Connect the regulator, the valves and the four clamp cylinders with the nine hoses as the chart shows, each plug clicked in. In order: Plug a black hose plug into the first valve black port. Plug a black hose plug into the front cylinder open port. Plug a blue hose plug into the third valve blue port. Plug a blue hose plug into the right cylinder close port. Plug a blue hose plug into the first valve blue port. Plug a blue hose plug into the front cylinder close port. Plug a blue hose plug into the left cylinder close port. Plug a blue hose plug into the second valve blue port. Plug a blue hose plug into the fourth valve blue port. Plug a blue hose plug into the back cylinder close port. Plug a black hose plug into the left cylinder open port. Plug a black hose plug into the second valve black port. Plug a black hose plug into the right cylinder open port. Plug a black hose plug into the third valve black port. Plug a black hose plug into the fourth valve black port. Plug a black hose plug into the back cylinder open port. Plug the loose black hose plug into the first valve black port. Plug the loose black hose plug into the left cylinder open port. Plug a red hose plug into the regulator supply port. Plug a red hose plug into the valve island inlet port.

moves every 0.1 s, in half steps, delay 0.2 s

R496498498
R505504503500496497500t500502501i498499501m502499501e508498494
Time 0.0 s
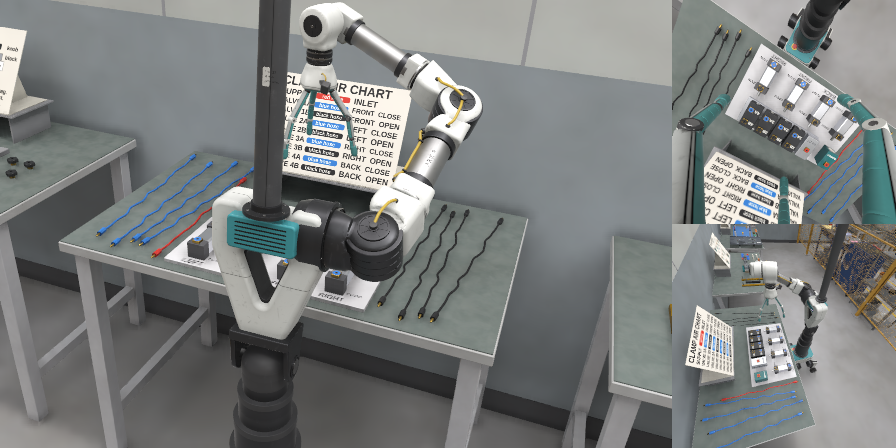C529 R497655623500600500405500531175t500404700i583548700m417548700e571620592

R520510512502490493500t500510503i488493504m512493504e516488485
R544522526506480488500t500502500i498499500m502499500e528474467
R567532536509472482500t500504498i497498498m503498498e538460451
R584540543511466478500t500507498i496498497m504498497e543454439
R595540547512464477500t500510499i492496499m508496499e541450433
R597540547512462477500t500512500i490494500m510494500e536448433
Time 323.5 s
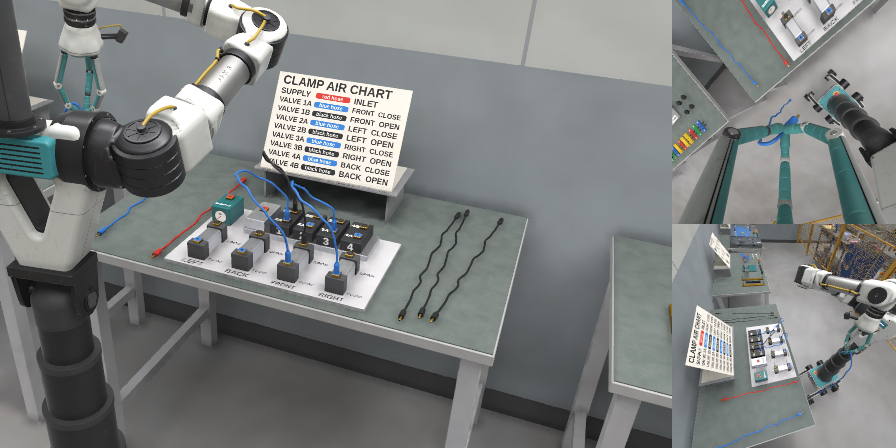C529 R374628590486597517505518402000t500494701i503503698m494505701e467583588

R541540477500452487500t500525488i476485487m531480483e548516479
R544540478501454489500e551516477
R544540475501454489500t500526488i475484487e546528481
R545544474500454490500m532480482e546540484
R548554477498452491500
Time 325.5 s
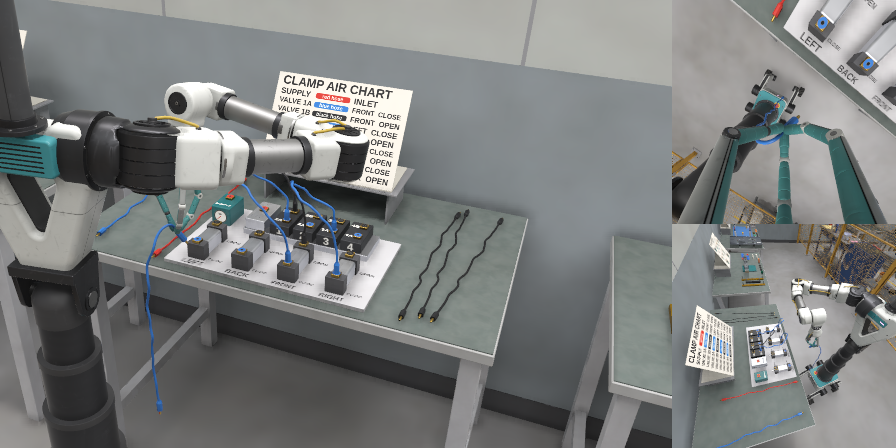C529 R421691581487598485597509479000t500494700i503504698m493504701e510630555

R517540620482486519500t500525489i476484487m532481483
R512536614484490518500t500522490i480486489m528483485
R501530602485492517500t500525488i476484487m532481483
R490524593487494516500t500528487i473482485m535479480
R484520582489496512500t500531485i470480482m538477477
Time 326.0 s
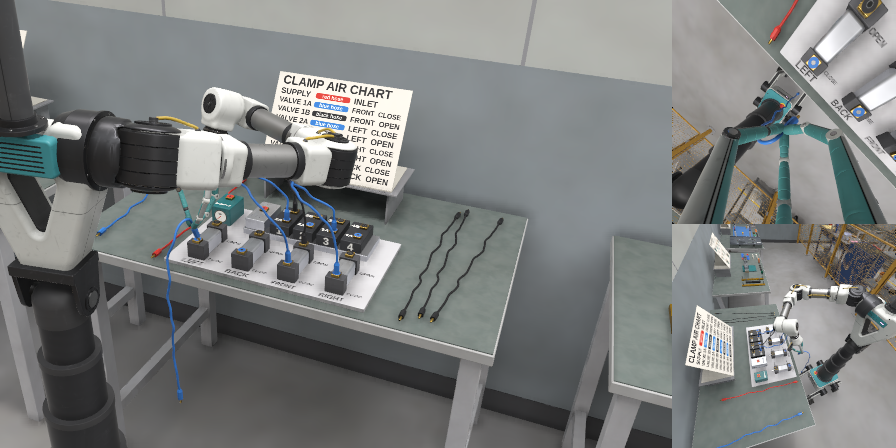C529 R425700602478593471597519487000t500494700i502504698m493504701e504637561

R482516574490498510500t500532484i469480481m540477476
R485516561t500529486i472482484m536479479
R486518550497500503500t500521491i482487491m526484487
R488516536t500516493i487490494m521487490
R489512524
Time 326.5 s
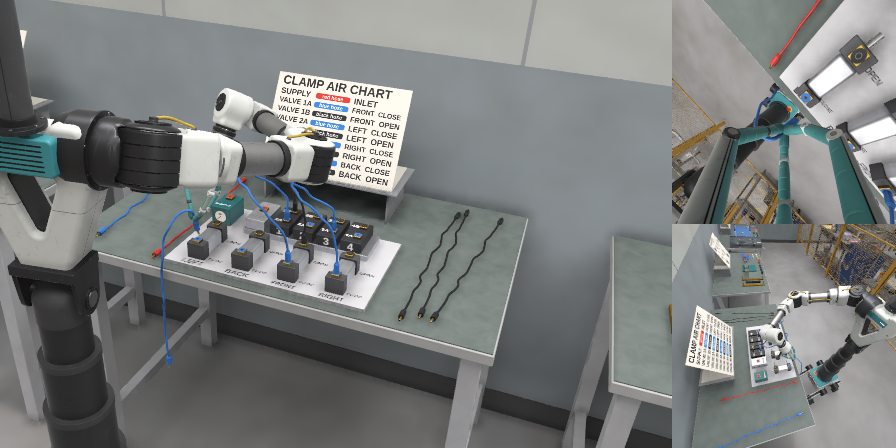C529 R422705620470587461595527487000t500495700i502504698m493504701e493641572

R493506513t500517493m522487490
Rt500518493i485489493m523487489
Rt500519493m524486489
Rt500519492i484488492m524486488
Rt500520492i483488492m525485488
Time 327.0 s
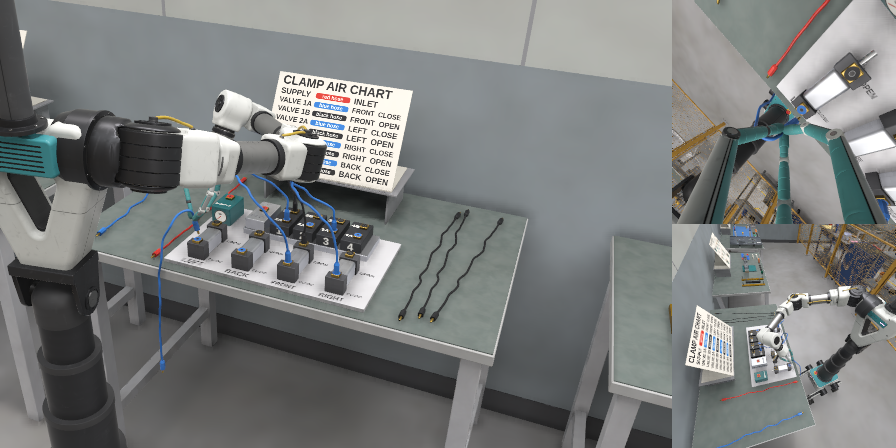C529 R421707624470587461595527487000t500494700i503504698m493504701e489642576

Rm526485487
Rt500521491i482487491
Rt500522491i481487491m527484487
Ri480486490m528484486
Rt500523490m528483485
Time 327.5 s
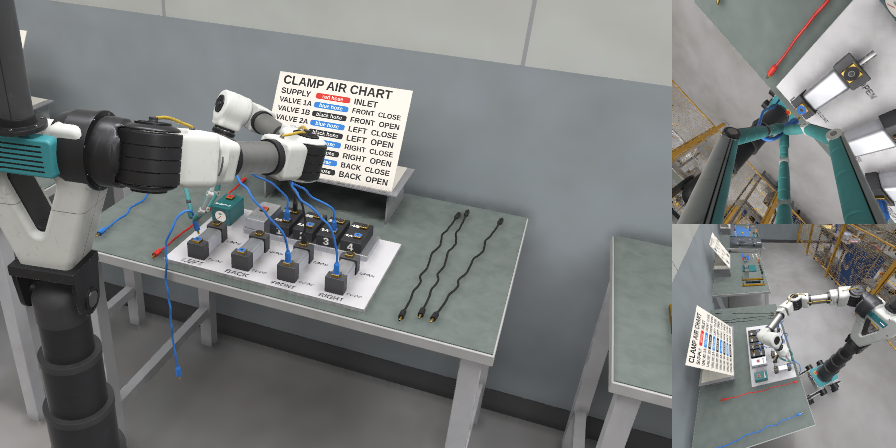C529 R421707624470587462595527487000t500494700i502504698m493504701e489642576

Ri479486489m529483485
Rt500524490i478485489m530483485
Rt500524489i478485488m530482484
Rt500525489i477485488m531482484
Ri477484488m531482483
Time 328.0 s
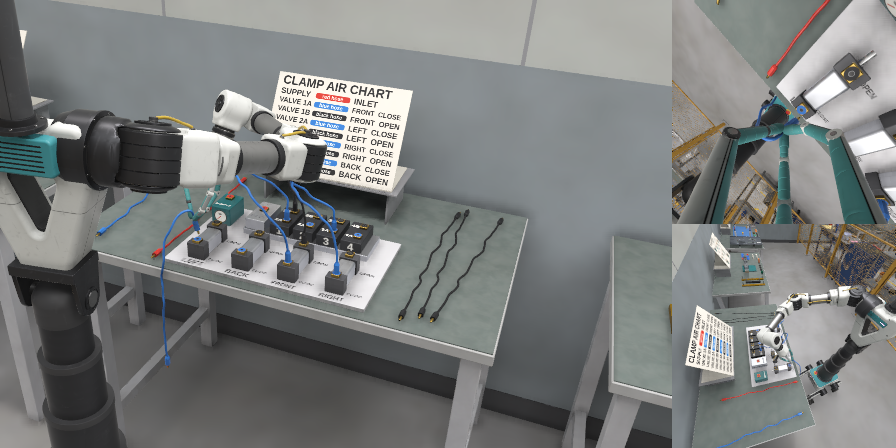C529 R421707624470587462595527487000t500494700i502504698m493504701e489642576

Ri476484487m532481483
Rt500526488m533481482
Rt500527488i475483486
Rm534480481
Rt500528487i474482485m535480481
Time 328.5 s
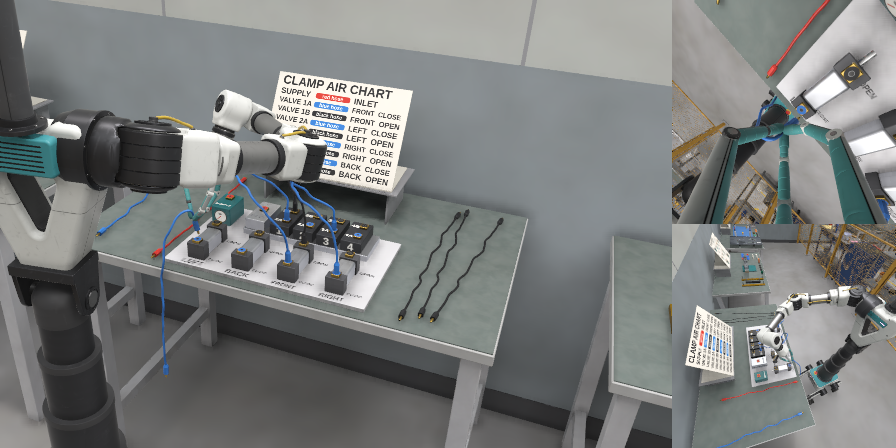C529 R421707624470587462595527487000t500494700i502504698m493504701e489642576

Ri473482485m535479480
Rt500529486i472482484m536479479
hold
Rt500530486i471481483m537478478
Rm538478478
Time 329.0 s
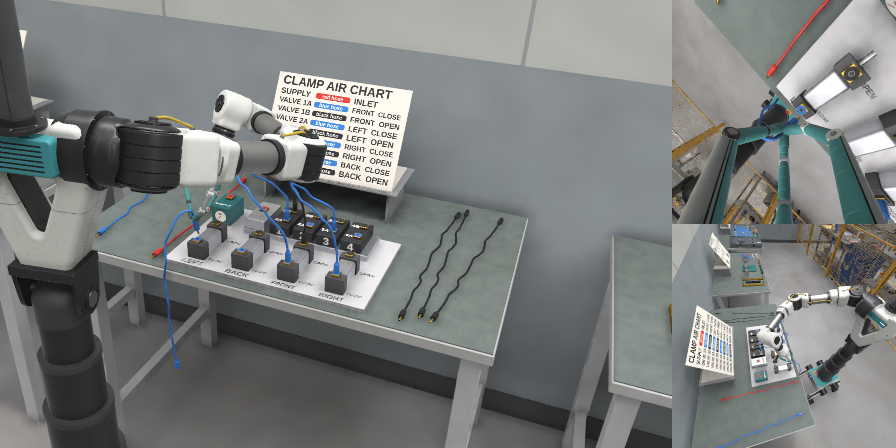C529 R421707624470587462595527487000t500494700i502504698m493504701e489642576

Rt500531485i470480482
Ri469480482m539477477
Rt500532484i469480481m540477476
hold
hold
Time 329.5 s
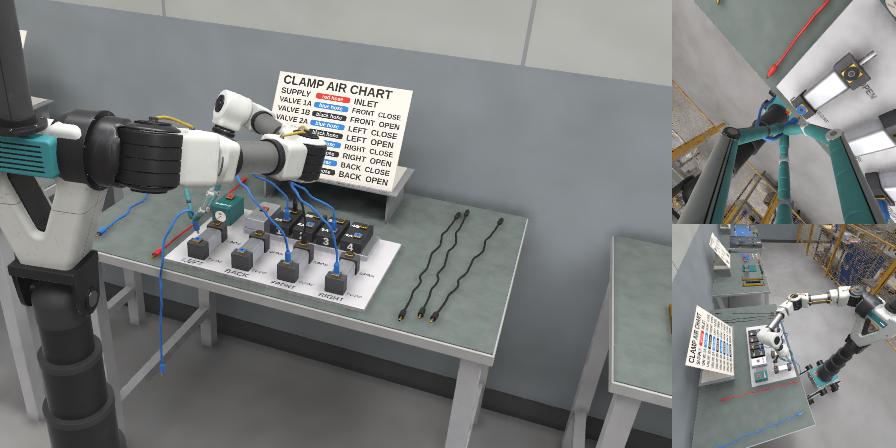C529 R421707624470587462595527487000t500494700i502504698m493504701e489642576

hold
hold
hold
hold
hold
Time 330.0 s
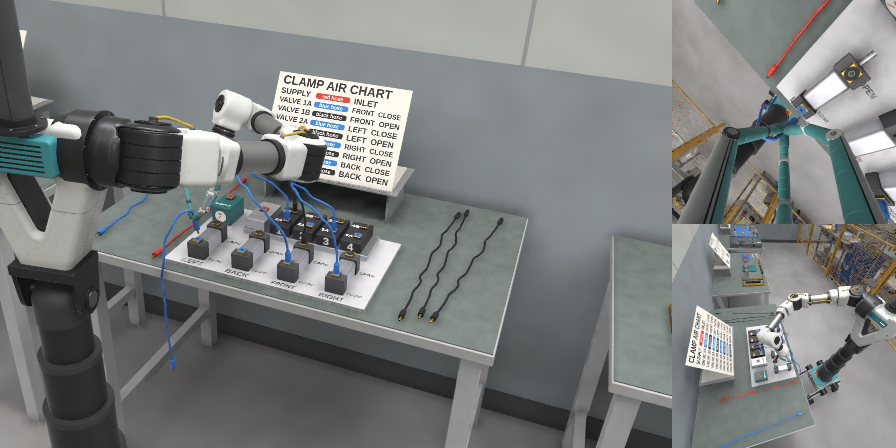C529 R421707624470587462595527487000t500495700i502504698m494504701e489642576

hold
hold
hold
hold
hold
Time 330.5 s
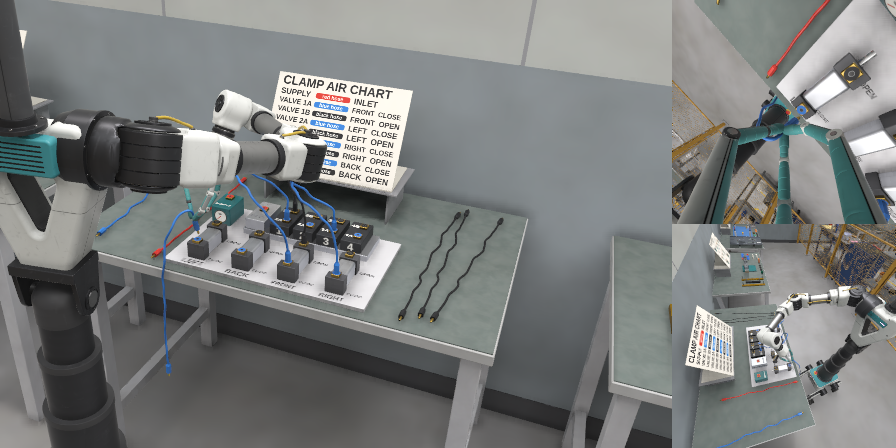C529 R421707624470587462595527487000t500495700i502504698m494504701e489642576

hold
hold
hold
hold
hold
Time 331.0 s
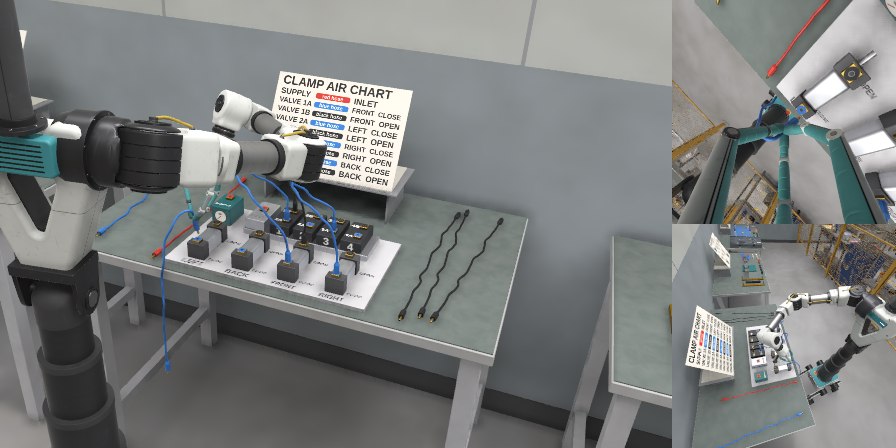C529 R421707624470587462595527487000t500495700i502504698m494504701e489642576

hold
hold
hold
R498504501499500506500
R501510504499500511500
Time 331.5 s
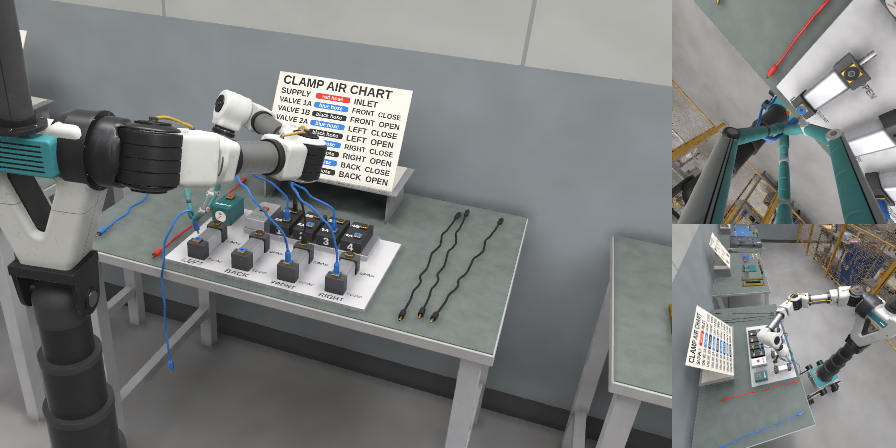C529 R421707624470587462595527487000t500495700i502504698m494504701e489642576

R501516507499500514500
R501516507497500513500
R498512504
R496510501
hold
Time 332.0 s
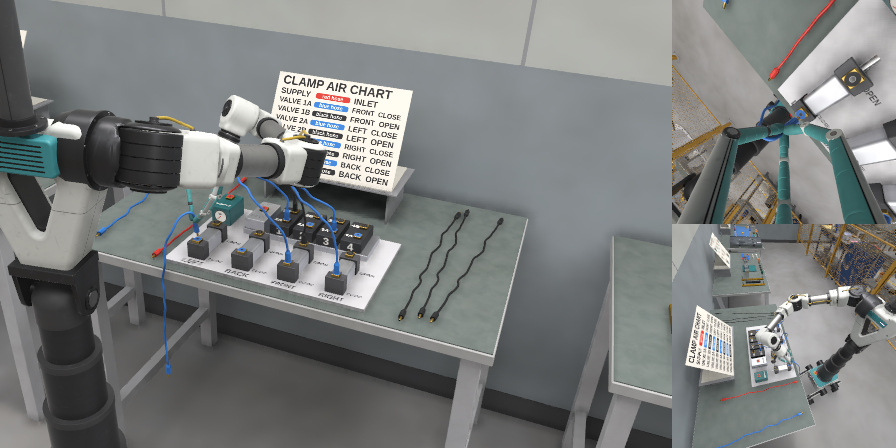C529 R421709625465585461594533487000t500495700i502504698m493504701e489644575

hold
R499498498
hold
hold
hold
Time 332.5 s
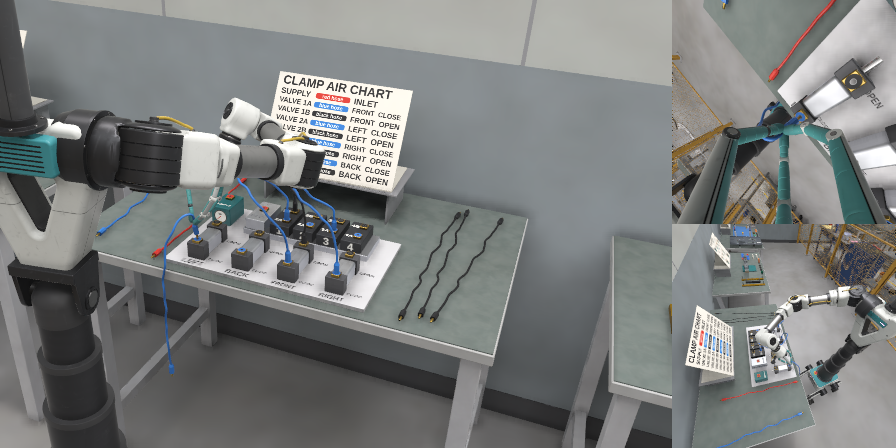C529 R421711626463584460593534487000t500495700i502504698m493504701e488645575

hold
R499496498
hold
hold
hold
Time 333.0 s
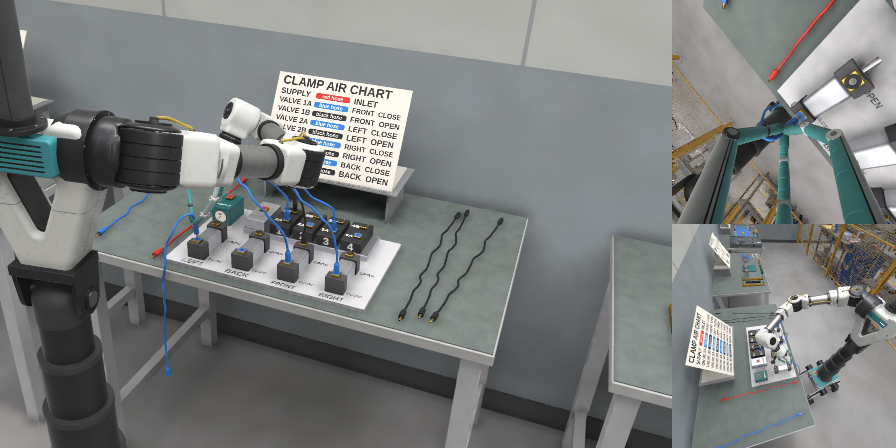C529 R421711626463584460593534487000t500495700i502504698m493504701e488645575

hold
hold
hold
hold
hold
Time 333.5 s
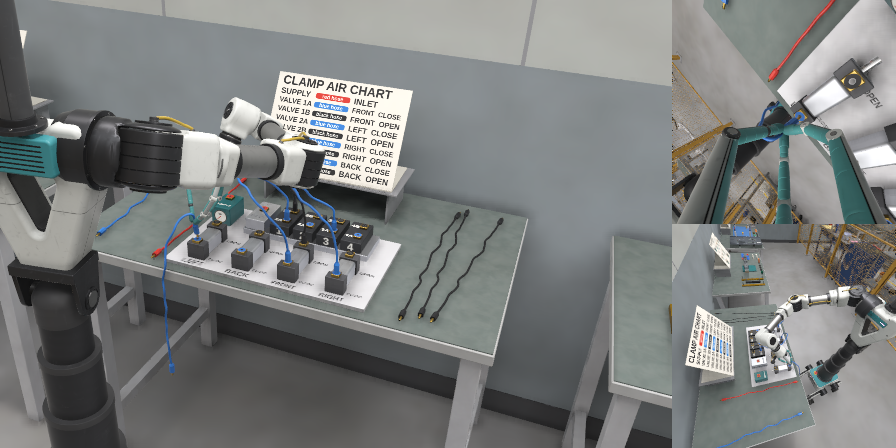C529 R421711626463584460593534487000t500495700i502504698m493504701e488645575

hold
R496500498
R496504498
R496506498
hold
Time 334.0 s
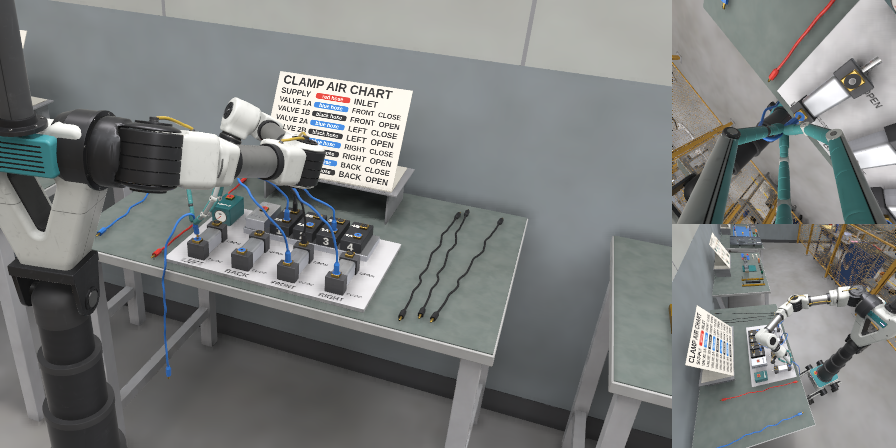C529 R421711626463584460593534487000t500495700i502504698m493504701e488645575

R499504498
R499504498
R499506498
R499504498
R499504498
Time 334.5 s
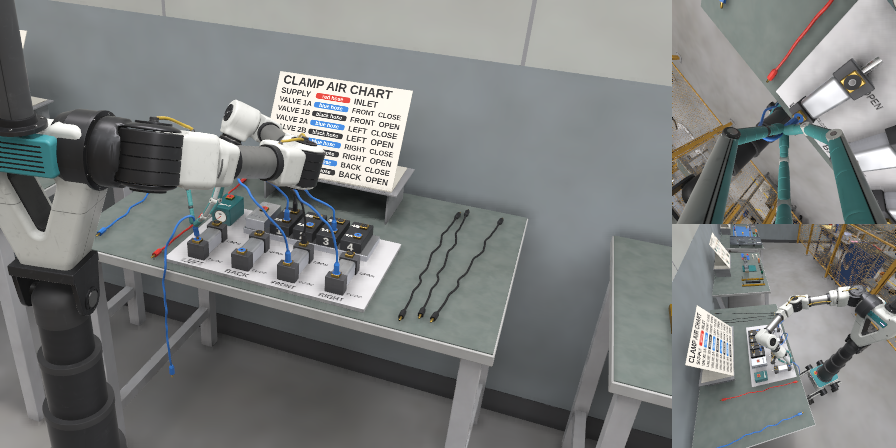C529 R421712626463584460593534487000t500495700i502504698m493504701e488645575

R499504498
hold
hold
R496502498
hold
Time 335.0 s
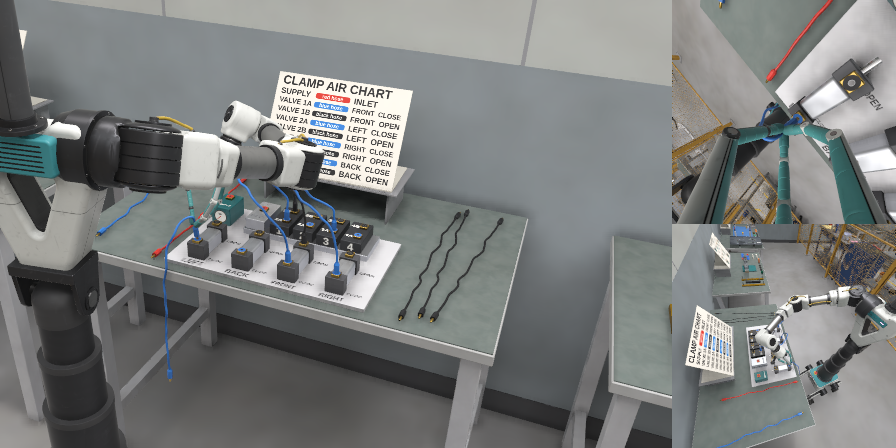C529 R421713626463584460593534487000t500495700i502504697m493504701e488646575

hold
hold
hold
hold
hold
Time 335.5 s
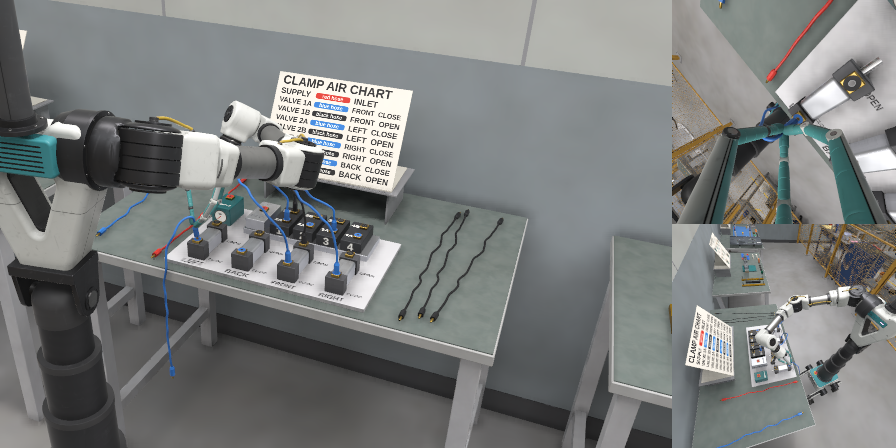C529 R421713626463584460593534487000t500495700i502504697m493504701e487646575

hold
hold
hold
hold
hold
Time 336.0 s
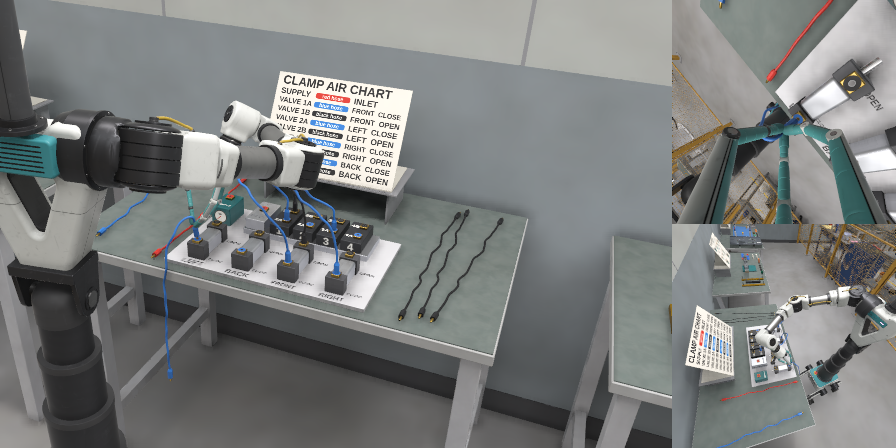C529 R421713626463584460593534487000t500495700i502504697m493504701e487646575

hold
hold
hold
hold
hold
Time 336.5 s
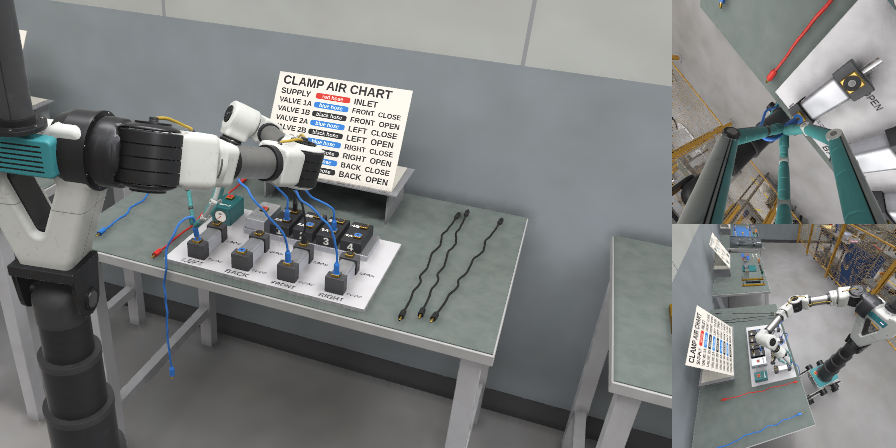C529 R421713626463584460593534487000t500495700i502504697m493504701e487646575

R500502497
R505500496
R506502498
R503504497t500532485
hold
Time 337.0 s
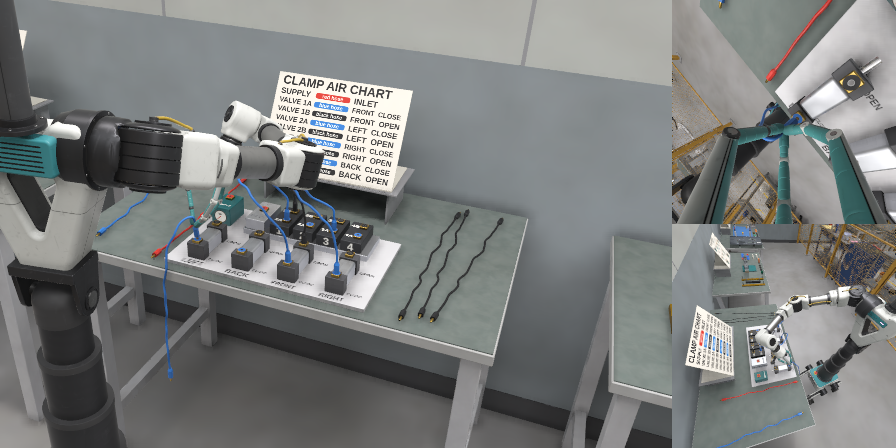C529 R422713626463584460593534487000t500495700i502504698m493504701e488646575

hold
hold
hold
hold
hold
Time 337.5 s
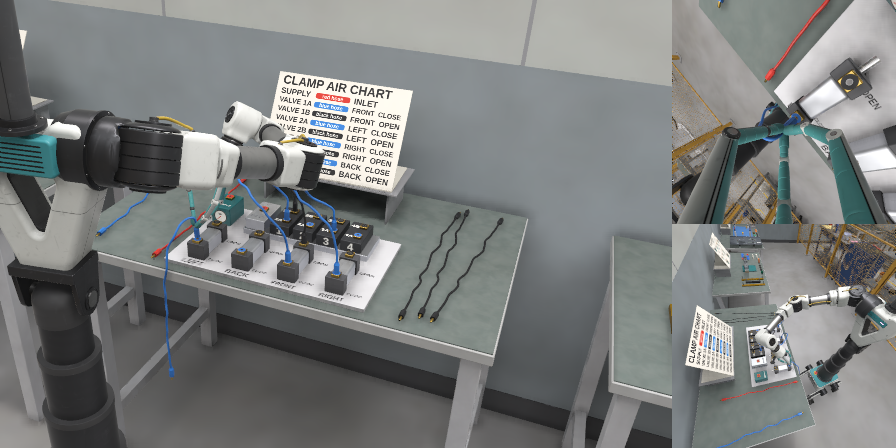C529 R422713626463584460593534487000t500495700i502504698m493504701e488646575

hold
hold
hold
hold
hold
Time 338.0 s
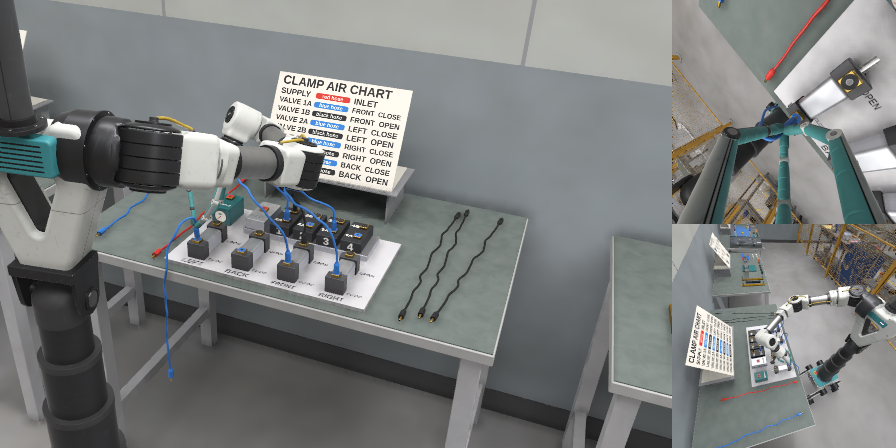C529 R422713626463584460593534487000t500495700i502504698m493504701e488646575

hold
hold
hold
hold
hold
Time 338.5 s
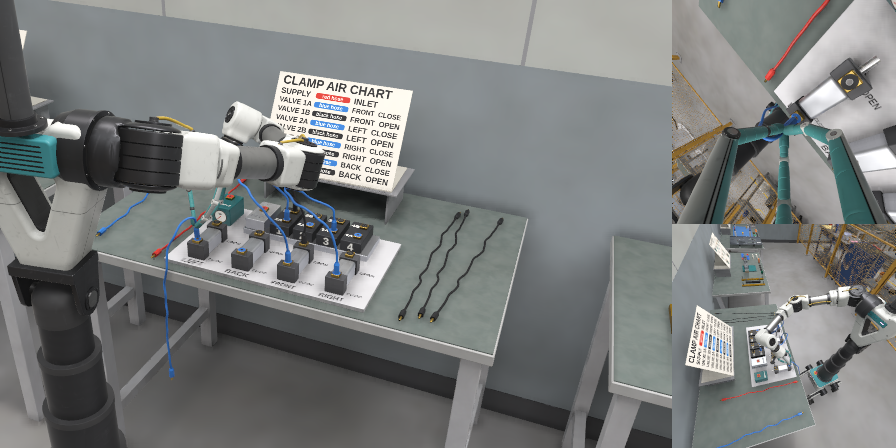C529 R422713626463584460593534487000t500495700i502504698m493504701e488646575

hold
hold
hold
hold
hold
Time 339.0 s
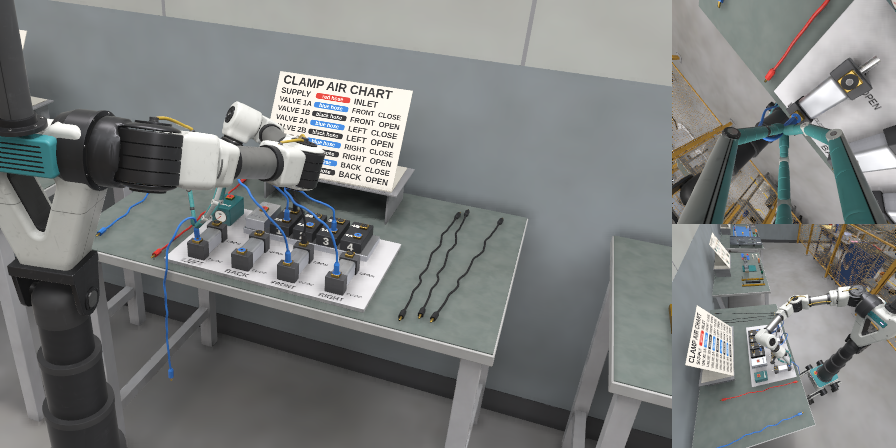C529 R422713626463584460593534487000t500495700i502504698m493504701e488646575

hold
hold
hold
hold
hold
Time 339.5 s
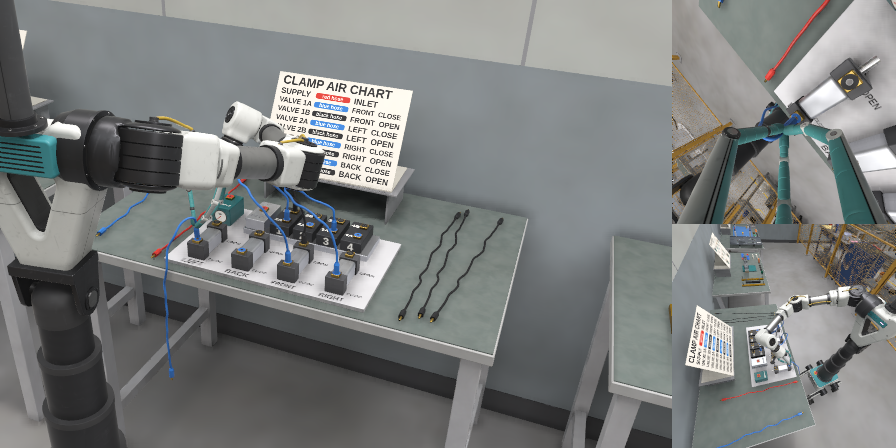C529 R422713626463584460593534487000t500495700i502504698m493504701e488646575

hold
R497498497t500528487i473482485m535479480
R497494497502500499500t500514494i487490494m520488490
R497494497508500494500t500500498i502499500m503498497
R495494497517500486500t500496500i506501502m498501499
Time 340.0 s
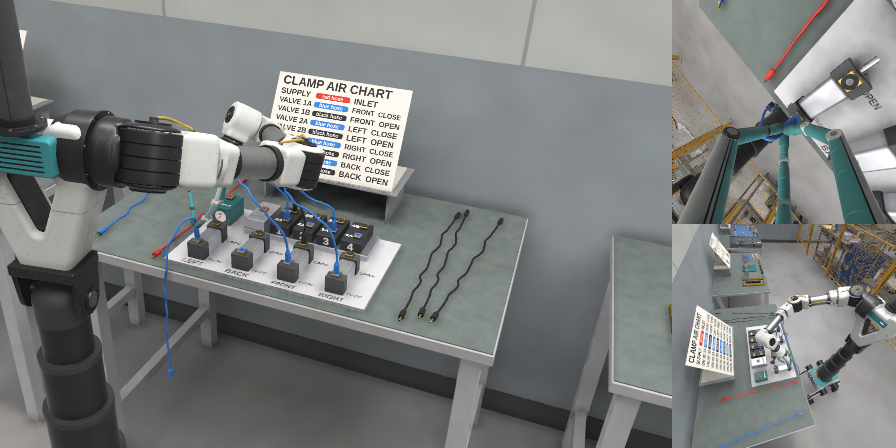C529 R422713626463584460593534487000t500494700i502504698m493504701e488646575

R492494493522500480500t500496499i508503502m497501499
R491492492524500478500i508503503
R491494492524500478500i502501500m500499499
R494494492524500478500
R494496492525500477500t500501500e517472496
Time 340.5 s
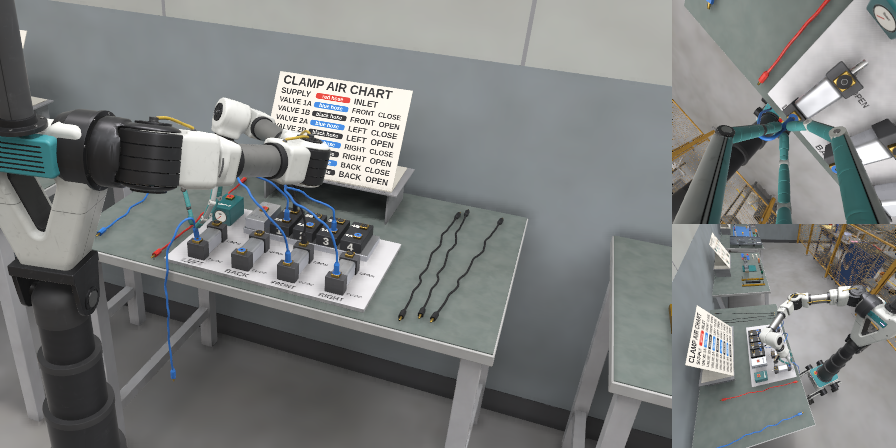C529 R422713626473592471596525491009t500489699i510505700m491506699e491643573

R492496491525500477500i499500500
R492498491525500477500
R492498491525500477500m501500500
R492498491525500477500t500504499i494496498m506497498
R492498491524500478500t500509497i489493495m511494496
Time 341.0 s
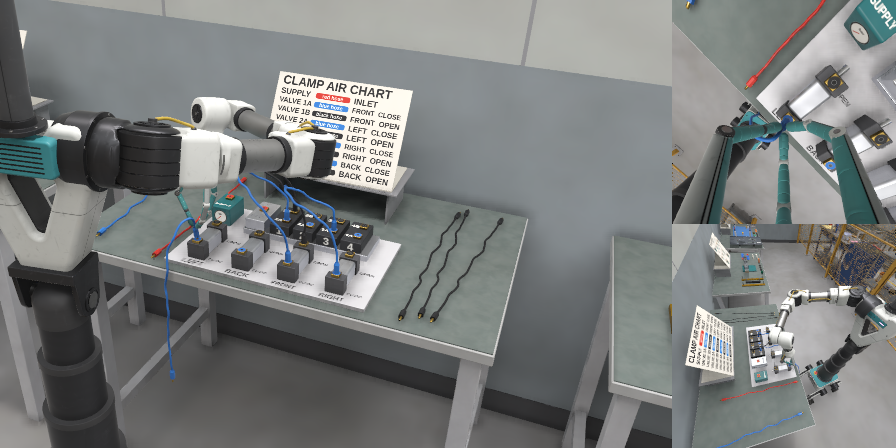C529 R422713626488599488599511494008t500489699i509505699m491505699e494638573

R494498492516500485500t500509497i489494496m511494496
Rt500506498i495497498m509495497
Rt500504499i498499499m506496498
Rt500503499i500500501m504498499
Rt500502500i501501501m503498500
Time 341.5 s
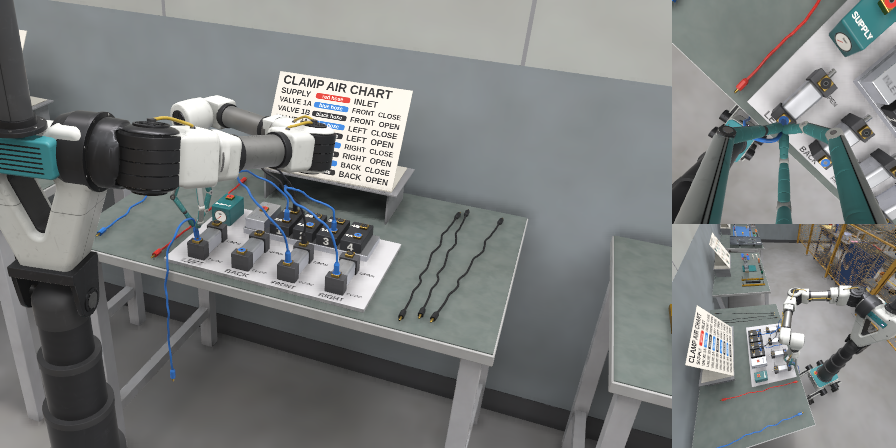C529 R422713625500600500600500494000t500491699i503501697m493504698e494635573

Rt500501500i502501501m502499500
hold
hold
Ri501501501m502499500
Rt500501500i501501501
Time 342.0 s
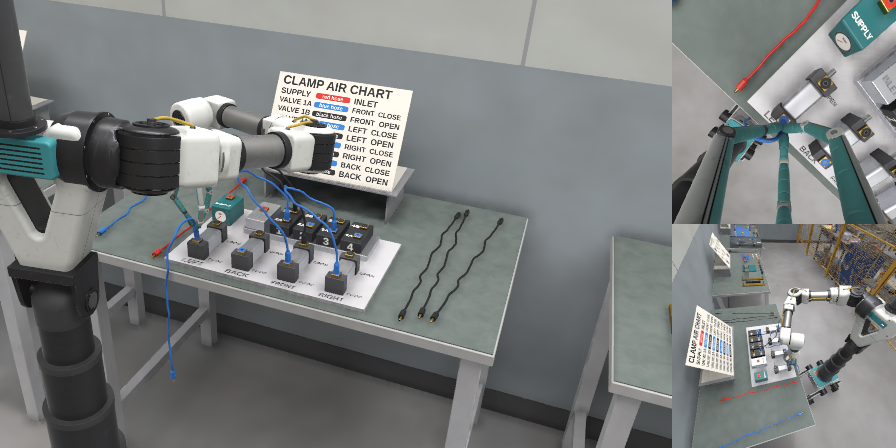C529 R422713625500600500600500494003t500490699i505503698m492505699e494635574

Rm501499500
Ri501500500
hold
hold
hold
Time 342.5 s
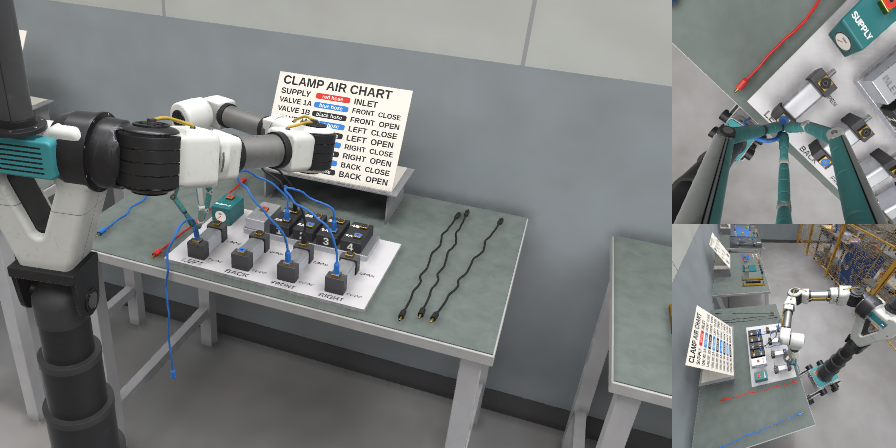C529 R422713625500600500600500494005t500490699i506503699m492505700e494635574

hold
hold
hold
hold
hold
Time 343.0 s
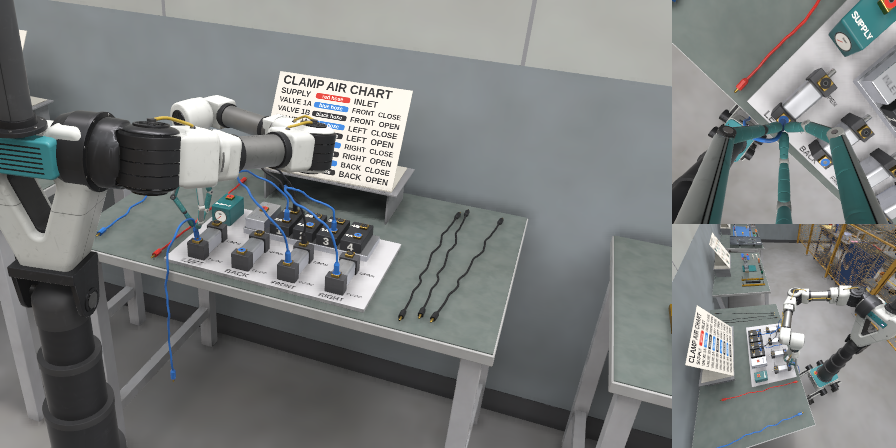C529 R422713625500600500600500494005t500490699i507503699m492505700e494635574

hold
R500498503
R502498506
R502500506
R501502502
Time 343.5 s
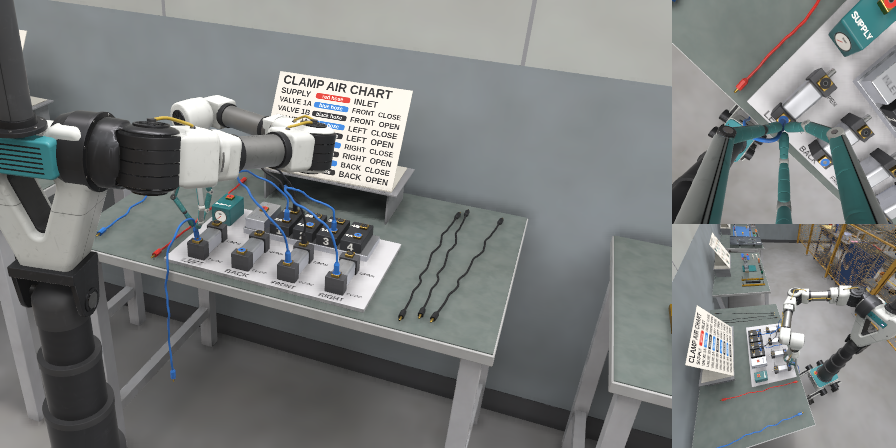C529 R422713625500600500600500494005t500490700i507503699m492505700e494635574

R499504498
R497506497
hold
hold
hold
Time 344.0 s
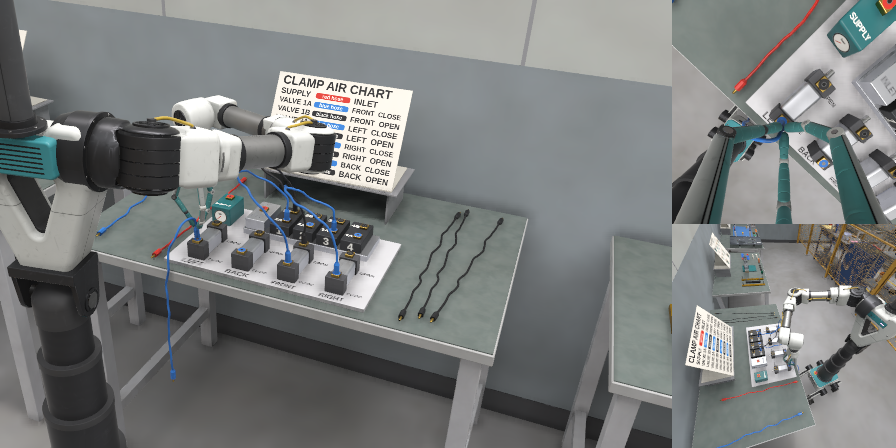C529 R423714626500600500600500494005t500490699i507503699m492505700e494635574

hold
hold
hold
hold
hold
